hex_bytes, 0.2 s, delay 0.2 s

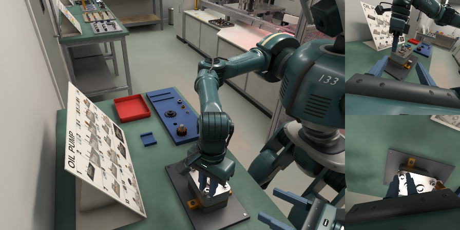R 84 524 405, 1 100 -1, -75 1 66, 19. L 222 494 333, -75 13 65, 66 1 75, 75. Base. Camera 631, -1 57 82, 100 2 0

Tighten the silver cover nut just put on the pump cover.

80080080080380A7E8F14800800800800800800518800800800
